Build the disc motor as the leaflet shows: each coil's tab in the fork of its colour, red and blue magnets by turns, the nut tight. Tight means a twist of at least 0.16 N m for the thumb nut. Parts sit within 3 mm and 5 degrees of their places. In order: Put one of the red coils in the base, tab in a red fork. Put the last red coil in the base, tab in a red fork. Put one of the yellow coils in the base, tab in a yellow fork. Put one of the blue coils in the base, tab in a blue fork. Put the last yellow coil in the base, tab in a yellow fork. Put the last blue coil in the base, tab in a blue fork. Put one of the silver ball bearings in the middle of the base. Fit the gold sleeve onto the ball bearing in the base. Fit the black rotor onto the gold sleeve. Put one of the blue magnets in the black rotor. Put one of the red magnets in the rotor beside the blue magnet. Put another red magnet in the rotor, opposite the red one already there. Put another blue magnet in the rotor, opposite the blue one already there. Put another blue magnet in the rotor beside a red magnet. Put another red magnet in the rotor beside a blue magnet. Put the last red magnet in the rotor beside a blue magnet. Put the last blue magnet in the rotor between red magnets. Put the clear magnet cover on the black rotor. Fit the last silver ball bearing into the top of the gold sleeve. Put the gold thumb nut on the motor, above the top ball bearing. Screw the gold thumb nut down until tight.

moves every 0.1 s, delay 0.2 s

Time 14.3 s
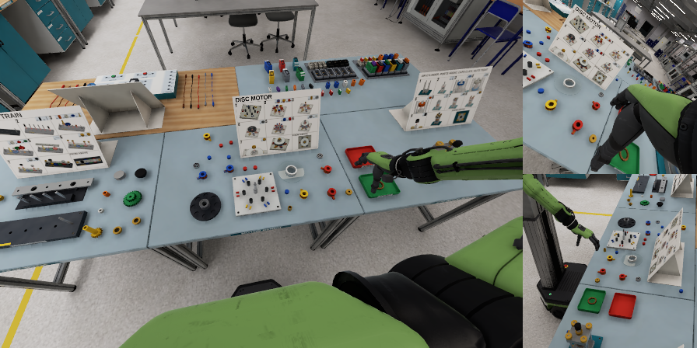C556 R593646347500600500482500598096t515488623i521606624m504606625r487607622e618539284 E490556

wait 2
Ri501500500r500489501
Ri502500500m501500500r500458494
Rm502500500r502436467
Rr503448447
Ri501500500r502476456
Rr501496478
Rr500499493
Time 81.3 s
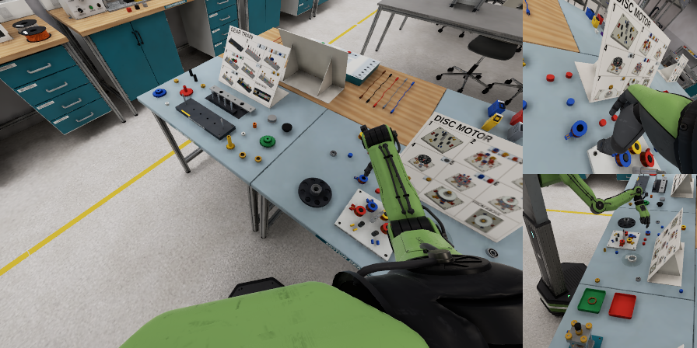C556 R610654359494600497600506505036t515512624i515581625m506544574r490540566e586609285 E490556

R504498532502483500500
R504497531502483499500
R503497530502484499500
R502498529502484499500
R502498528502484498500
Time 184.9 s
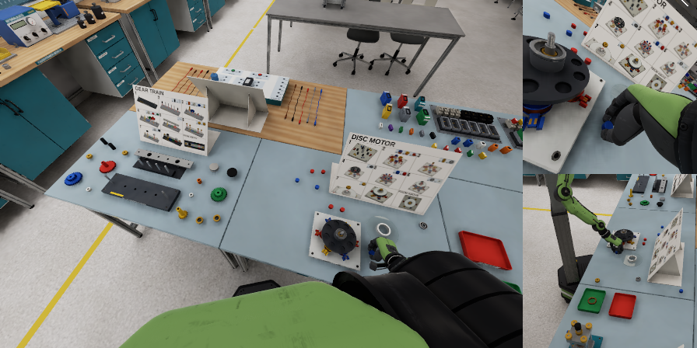C556 R612709296500600500532500595013t515531624i524558625m506561625r490540565e601606223 E490556

hold
Rr500500497
hold
R500499500r500501497
R500498500
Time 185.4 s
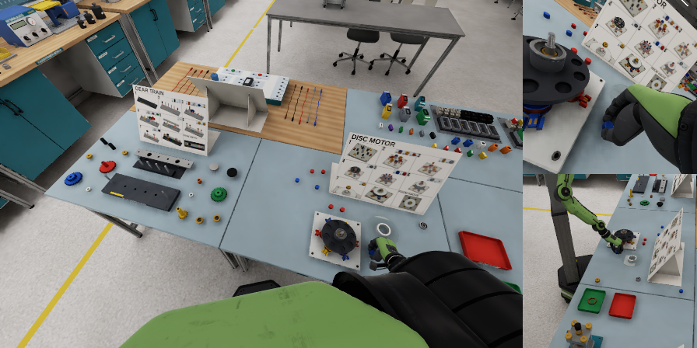C556 R612709296500600500532500595012t515532624i523558625m506560625r490540560e601606223 E490556

R500496499
R500494499r500501498
R500494500500499500500
R500495500
R499497500r500501499
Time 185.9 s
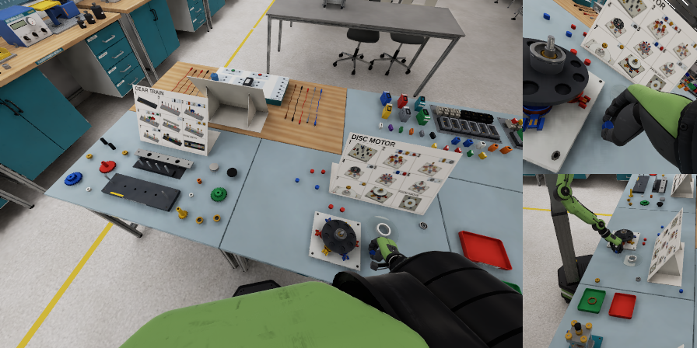C556 R612707296500600499532501595012t515532624i523558625m506560625r490542557e603604223 E490556

hold
hold
R499496500
R498492502500499500500
R494489505
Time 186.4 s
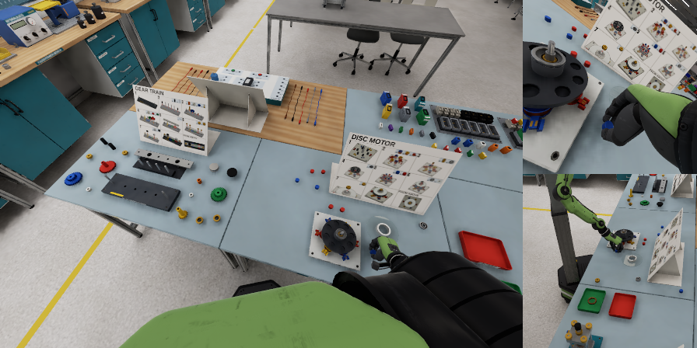C556 R612706296500600499531501595012t515532624i523558625m506560625r490543555e603603223 E490556

R489487509
R483484514500499499500
R479483518
R478483518501499499500
R479484515
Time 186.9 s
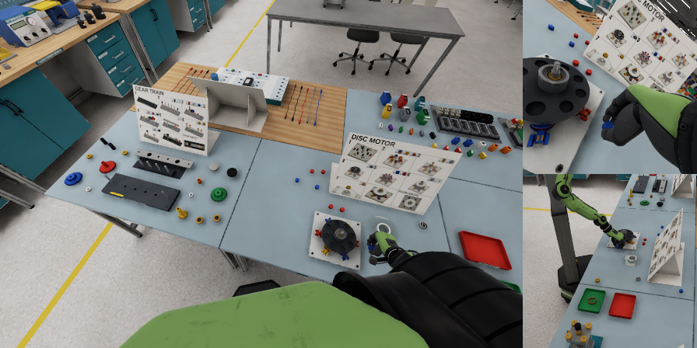C556 R606699301501600499530500595012t515532624i523558625m506560625r490543555e606600224 E490556

R481487512
R483491510500501500500
R485496507500502501500
R486499505500503501500
R488501504
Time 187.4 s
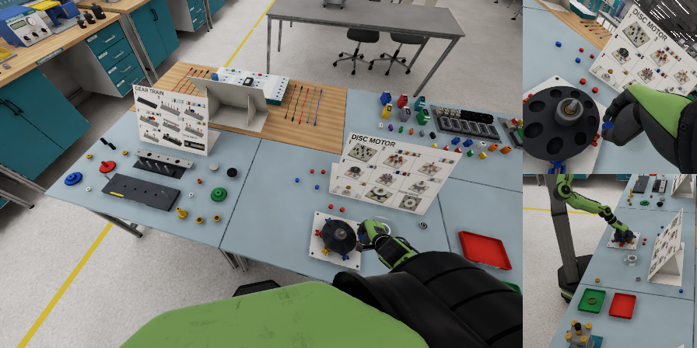C556 R596692308501600500530499595012t515532624i523558625m506560625r490543555e604603224 E490556

R490502503500502501500
R492504502
R495505501499501500500
R498504500
R499502500
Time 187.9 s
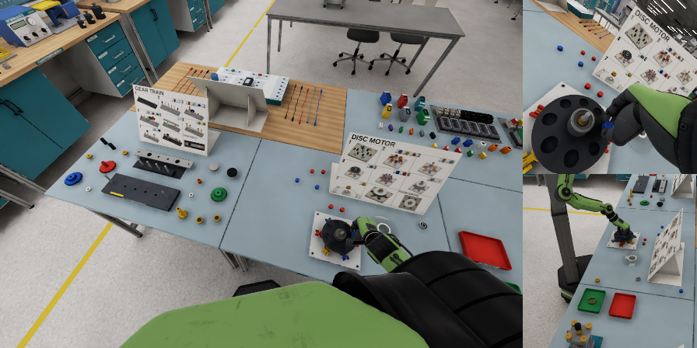C556 R591693310500600500534500594012t515532624i523558625m506560625r490543555e599608224 E490556

R500501500
hold
R500500500
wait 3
R500500501
R500501501
R501501501
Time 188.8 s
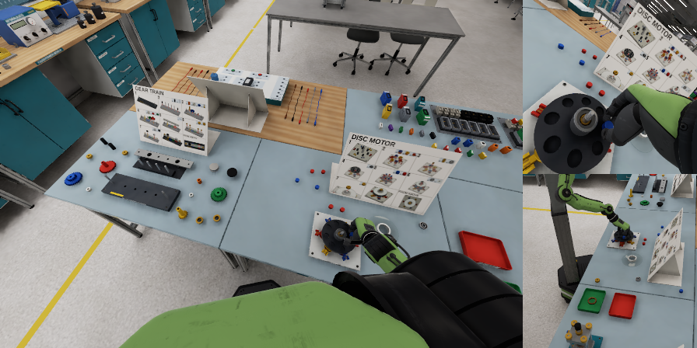C556 R591694310500600499534501594012t515532624i523558625m506560625r490543555e599608224 E490556

R501502500
R500502500
R499502500
hold
R500501500
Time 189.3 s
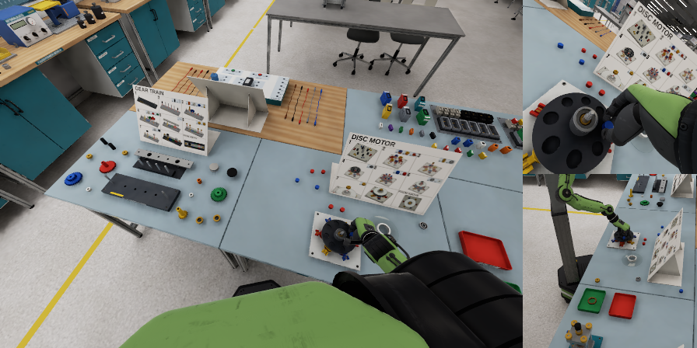C556 R591695310500600499534500594012t515532624i523558625m506560625r490543555e598609225 E490556

R500501501
hold
hold
hold
Rt500507499i499496499m500497499
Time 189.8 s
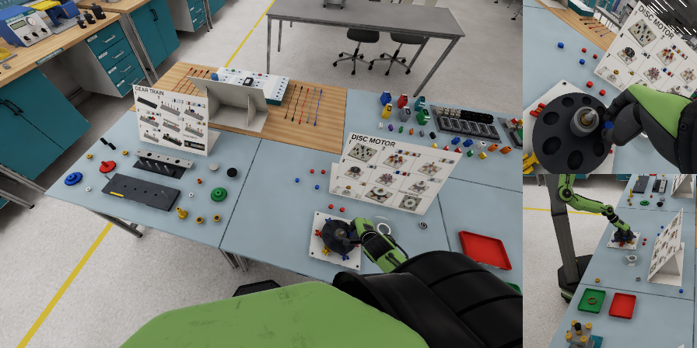C556 R591696310500600499534500594012t515532624i523558625m506560625r490543555e598610225 E490556

Rt500499500i500499500m500499500
Rt500499500i500502500m500501500
Rt500498500i500503500m500503500
Rt500497500i500504500m500504500
Ri500503500
hold
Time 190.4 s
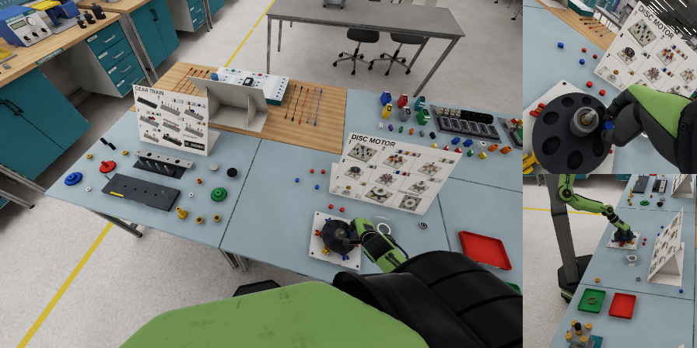C556 R591696310500600499534500594017t515529624i523561625m506563625r490543555e598610225 E490556

hold
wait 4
R500495501500501500500
R500491503501501500500t501499500
R500489512501502500500t501501500i500503500m500502500r500499504
R501490521502504499500t500498500i500506500m500505500r500497506
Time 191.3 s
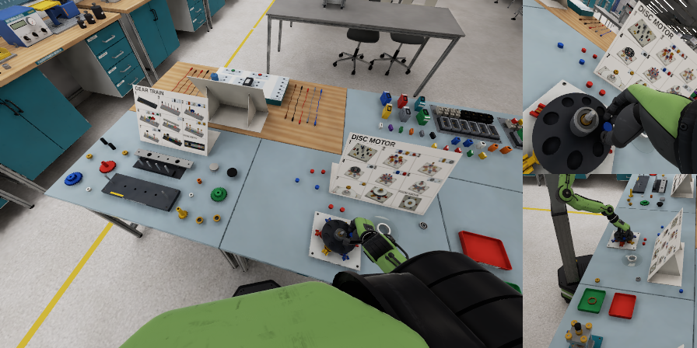C556 R591694311500600500535500594021t515527624i524563625m506564625r490543555e599609225 E490556

R502492530502506499500t500495500i500509500m500508500r500497507
R504497535502507499500r500499506
R505501538502507499500t500496500r500500504
R505503539502506500500r500501503
R504507536501506500500r500500502
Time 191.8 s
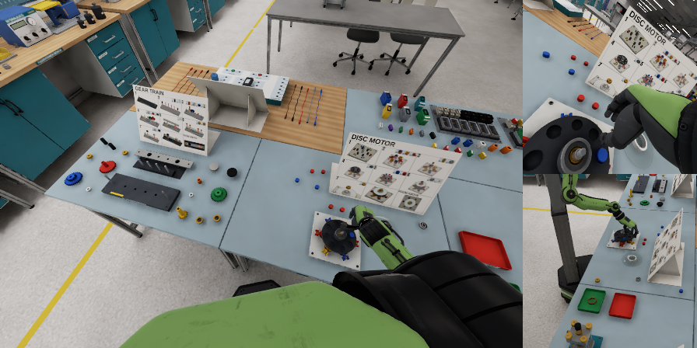C556 R592691325502600503544496590034t515523624i524571625m506572625r490540564e594615235 E490556

R504510533501505501500
R502514525500504501500
R501518515498503501500
R501518507498501500500
R500517502498500500500
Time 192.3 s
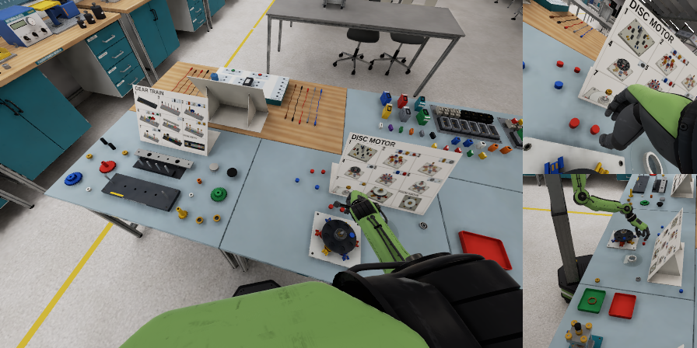C556 R593697341501600503552497585035t515522624i524572625m506573625r490540566e584622250 E490556

R500515500
R500513500499499500500
R500511500
R500509500
R500506500500500500500
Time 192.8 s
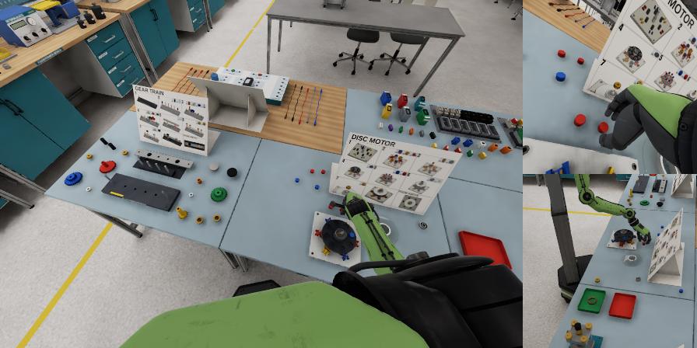C556 R593706343500600500551500586035t515522624i524572625m506573625r490540566e580624255 E490556

R500503501
hold
hold
R500500500
hold
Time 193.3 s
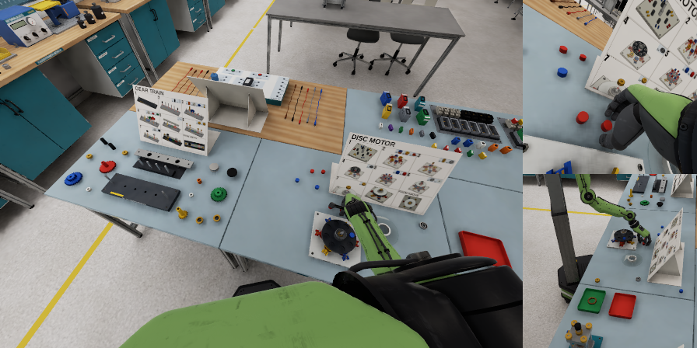C556 R593708343499600500551500586035t515522624i524572625m506573625r490540566e579624256 E490556

Rt500504500i500496500m500496500
R500500500t500505500i500495500m500495500
R500501500i500495500m500495500
Rt500504500i500495500m500495500
Rt500503500i500495500m500495500
Rt500503500i500495500m500495500
Rt500504500i500495500m500495500
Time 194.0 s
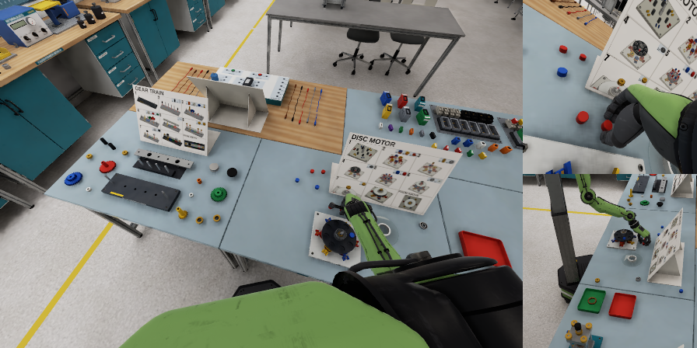C556 R593709343499600500551500586022t515528624i524565625m506565626r490540566e579624256 E490556

Rt500504500i500495500m500495500
Rt500504500i500495500m501495500
Rt500499500i500499500m501494500
Rt500503499i500498499m500498499
Rt501510497i499496498m499497497r500500498
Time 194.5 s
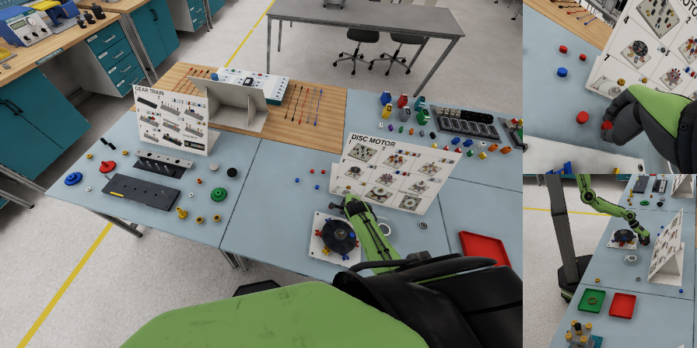C556 R593708343499600500551500586014t515530625i524559626m507559626r490540566e579624256 E490556

Rt501513496i499495498m499497497r500500497
Rt501512497
Rr500500497
Rr500500497
R499499500i499494498m500495498
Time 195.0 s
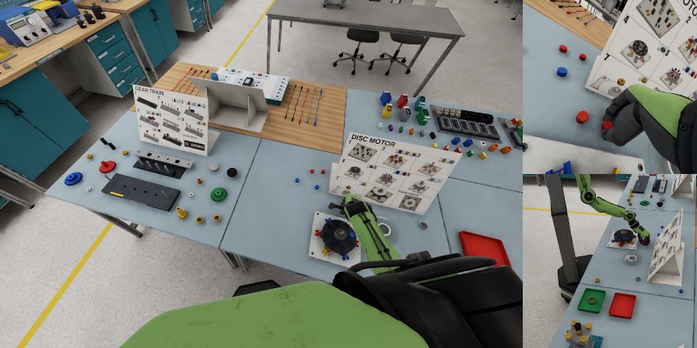C556 R593709343499600500551500586012t515532624i524559625m506559625r490540563e579624256 E490556

R499496500r500501497
R500492500t501511497
R501484500502500499500r500501497
R503478498504500499500r500501497
R505474492505498499500t501512497
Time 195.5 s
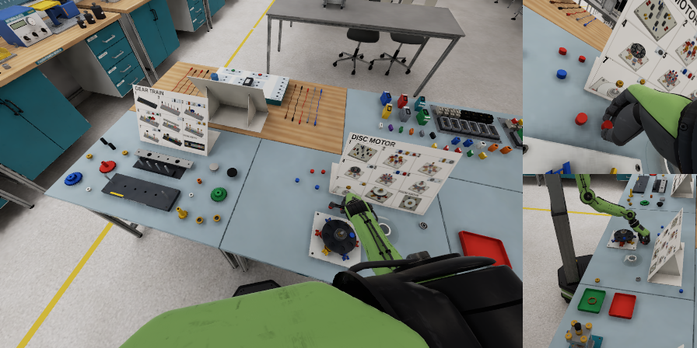C556 R594705343500600501551499586012t515532624i524559625m506559625r490541559e580623254 E490556

R506474485505496498500r500501498
R506478476503495497500t502513496i499493498m500494498r500501499
R505484470500494497500
R503489468498494498500t502513496r500501500
R501492467497494498500m499493497
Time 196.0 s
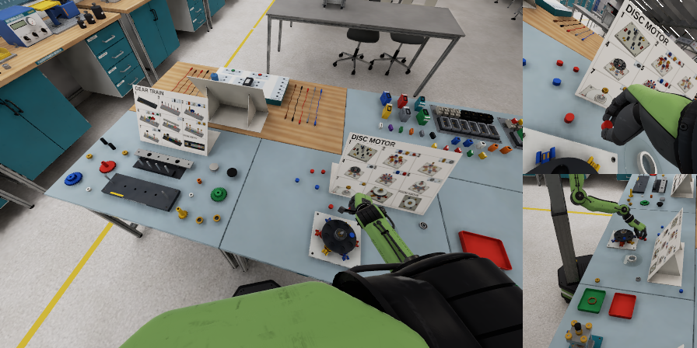C556 R597692334503600507545492589012t515532624i524559625m506559625r490543556e593616240 E490556

R499495467497494498500
R497498467496494499500
R495499468496494500500
R493499469496493500500
R491500473497494501500
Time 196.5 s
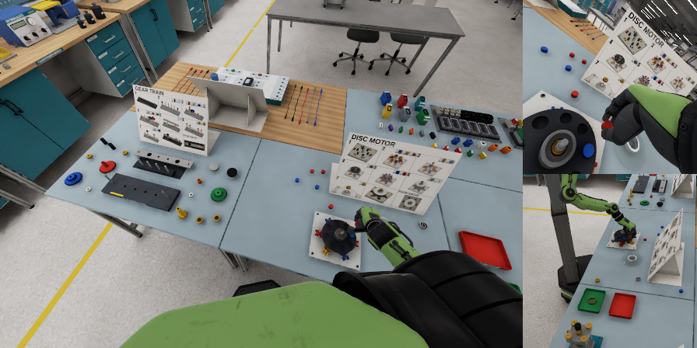C556 R597690316506600501534497594011t515532624i524559625m505559625r490543556e602606229 E490556

R491500478498495502500
R490501482499496502500
R489502485499496503500
R489503488i498492497
R491504491500498502500
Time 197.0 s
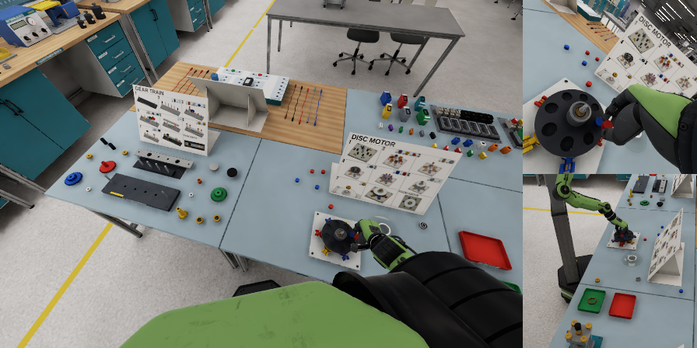C556 R592690305502600498525501597011t515532624i524559625m505559625r490543556e605601222 E490556

R493505493500498502500
R495505494500499502500
R496505497
R498505499
R499503500
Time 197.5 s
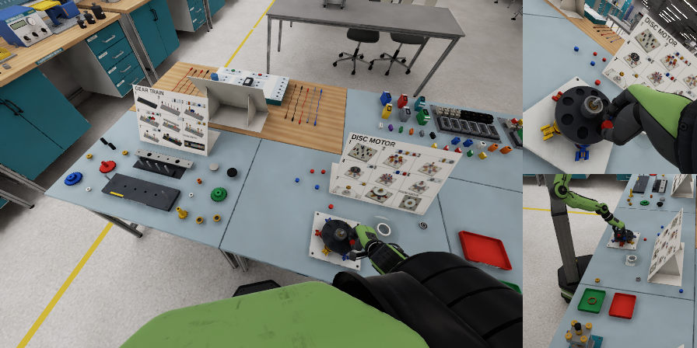C556 R588693301499600498523502597011t515532624i524559625m505558625r490543556e602602219 E490556

R499502500
hold
R500500499500499500500
hold
R500500500
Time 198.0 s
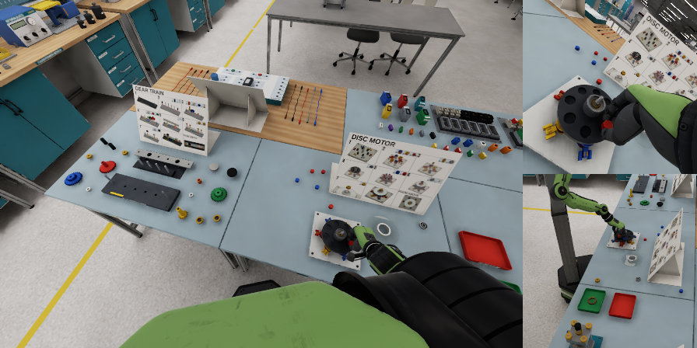C556 R588694301499600498522502598011t515532624i524559625m505558625r490543556e602603219 E490556

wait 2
R500501500
R500502499
R500502499
R500503500
R500503500
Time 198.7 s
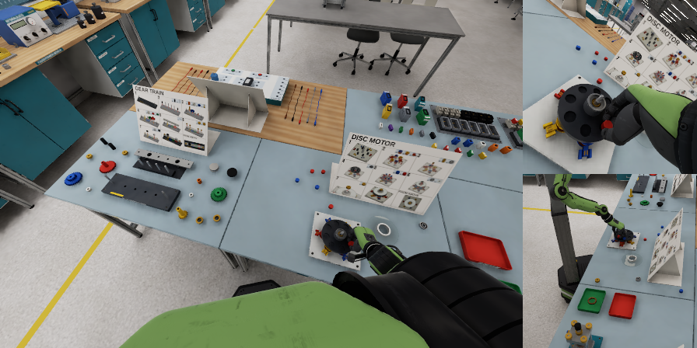C556 R588694301499600498522502598011t515532624i524559625m505558625r490543556e601604219 E490556

R500503500
R500503500
hold
R499501500m501495498
hold
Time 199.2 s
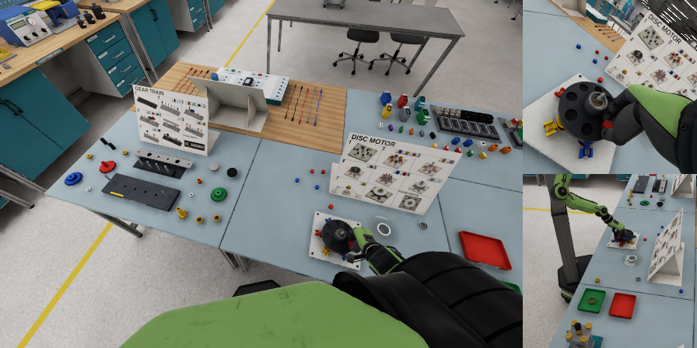C556 R588696301499600498522502598011t515532624i524559625m505558625r490543556e600605219 E490556

hold
R500501500
hold
hold
hold
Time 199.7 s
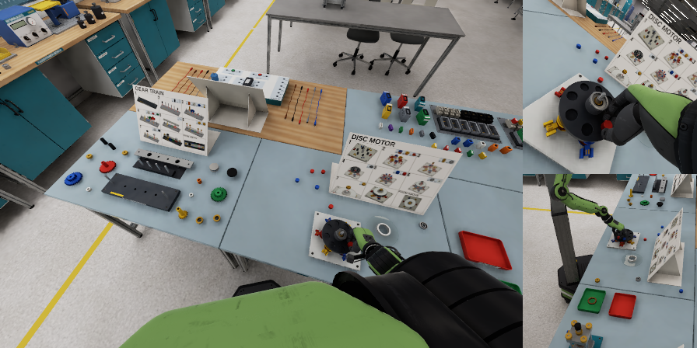C556 R588696301499600499522502598012t515532624i524559625m507559625r490543556e600605219 E490556

R500500501
R501499501
hold
R500500500
hold
hold
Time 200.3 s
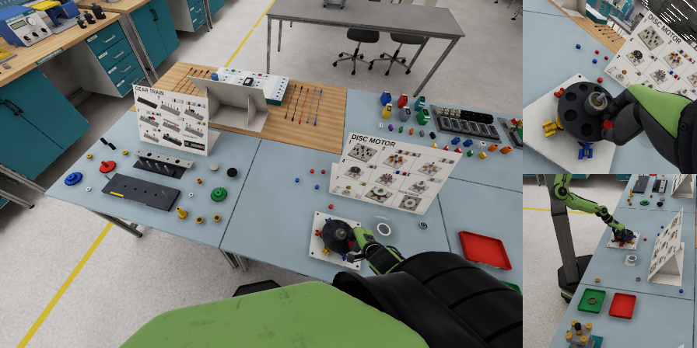C556 R588696301500600499522501598012t515532624i524559625m507559625r490543556e600605219 E490556

hold
hold
R500501500
hold
hold
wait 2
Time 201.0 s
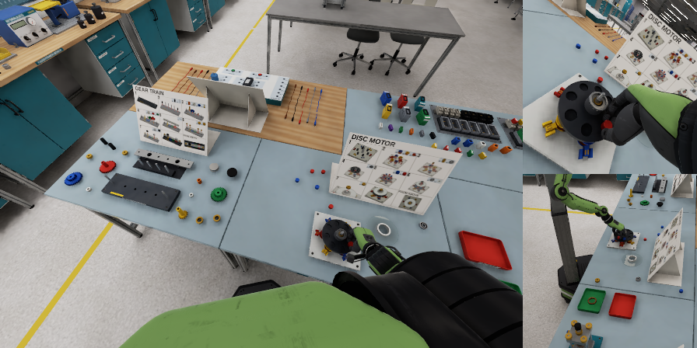C556 R588696301500600499522501598012t515532624i524559625m507559625r490543556e600605219 E490556

Rt501507498i499496499m500497499
Rt500501500i500499500m500499500
Rt500499500i500502500m500502500
Rt500498500i500503500m500503500
Rt500497500i500505500m500504500
Rt500497500m500504500
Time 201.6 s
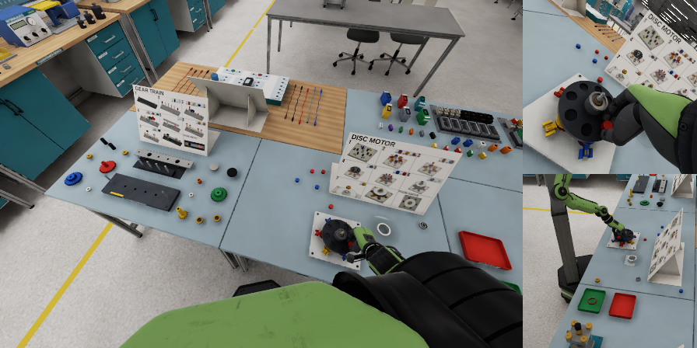C556 R588696301500600499522501598015t515530624i524559625m507560626r490543556e600605219 E490556

Ri500504500
Rt501500500m500501500
Rt500501500i500503501
hold
hold
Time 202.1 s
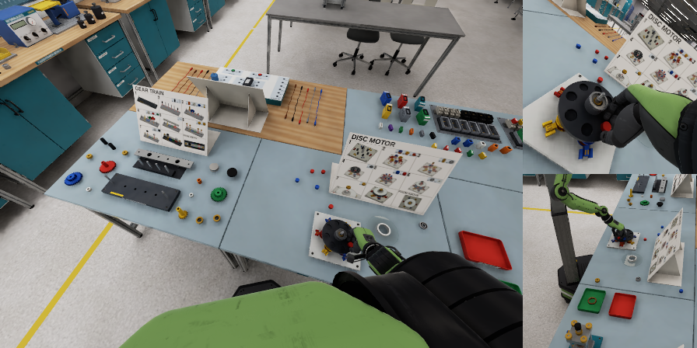C556 R588696301500600499522501598021t515527624i524564625m507564626r490543556e600605219 E490556

hold
Ri501502500
R500498501
R500495501500501500500
R501492506500502500500m500501500
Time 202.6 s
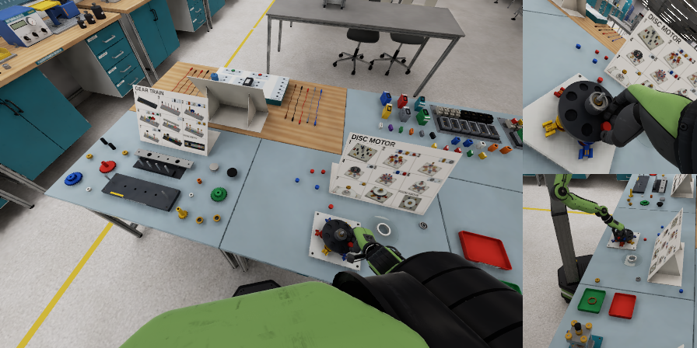C556 R588696301500600499522501598021t515528624i524565625m507564626r490543556e600605219 E490556

R504489513501503499500i499500500m500502500r500498504
R506490522501505498500t500493500i499506500m500508500r500499505
R507495530501507497500r500499505
R507499535502508497500r500499506
R506501538503508498500
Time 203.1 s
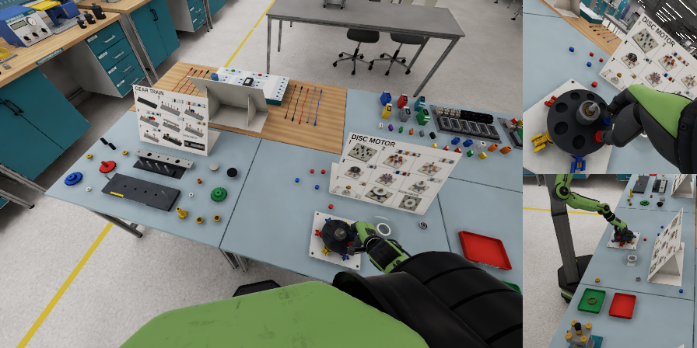C556 R590692308501600500528500596028t515525624i524569625m507568626r490542560e601606224 E490556

R503502538503507499500r500499504
R499501538503506500500
R495502538503504500500
R491504537502503501500
R488507534501502501500
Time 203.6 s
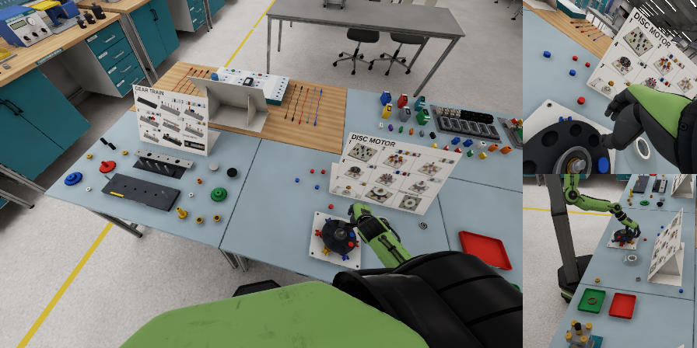C556 R591693329503600504540495592036t515521624i524572625m507572626r490541566e591617238 E490556

R488510530500501501500
R489513524499500501500
R490515517498500501500
R492516511498500501500
R494515507498499500500
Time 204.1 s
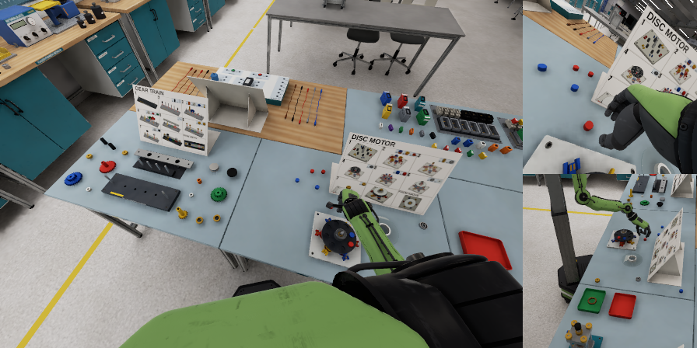C556 R586697343501600504542496591036t515521624i524572625m507572626r490541566e581624249 E490556

R495513504498499500500
R495512502499499500500
R497510500
R498508499500499500500
R499506500
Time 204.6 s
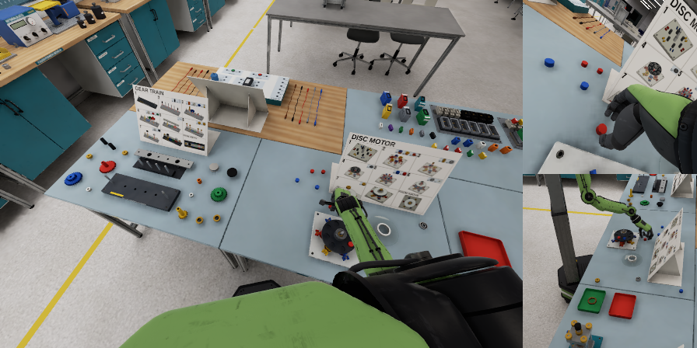C556 R582706347500600500541500591036t515521624i524572625m507572626r490541566e574626257 E490556

R500505500
R500503501500500500500
R500501500
hold
hold
